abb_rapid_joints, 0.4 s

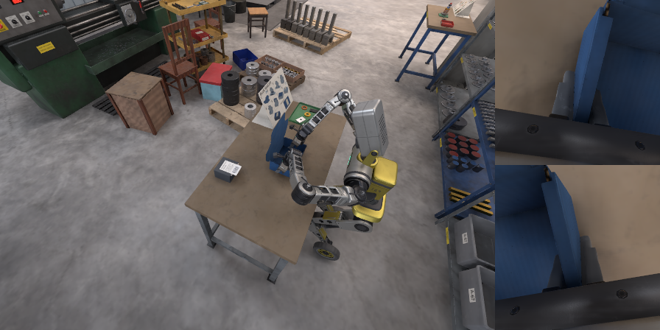R joints 125 26 -126 110 94 -58 79, 469 -102 20, 34 0 -94, 0 -100 0, 9. L joints 115 38 -113 113 85 -70 75, 468 134 21, 34 0 -94, 0 -100 0, 9. Torso joints 231. Base. Camera 295 917 1081, 27 -54 -79, -88 -47 2
T_ROB_R: MoveAbsJ [125.2,26.2,-125.9,110.2,93.7,-58.3,78.7], vmax, fine, tool0;
T_ROB_R: g_MoveTo 8.8;
T_ROB_L: MoveAbsJ [114.6,37.8,-113.0,112.7,85.3,-69.7,75.0], vmax, fine, tool0;
T_ROB_L: g_MoveTo 9.3;
Set_torso [231.4];
Set_base [0.0,0.0,0.0];

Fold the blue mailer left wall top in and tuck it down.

T_ROB_R: MoveAbsJ [125.3,26.2,-126.0,110.6,92.9,-57.9,79.3], vmax, fine, tool0;
T_ROB_R: g_MoveTo 0.4;
T_ROB_L: MoveAbsJ [114.4,37.7,-113.2,112.8,84.4,-69.2,75.4], vmax, fine, tool0;
T_ROB_L: g_MoveTo 8.4;
Set_base [16.1,0.0,0.0];
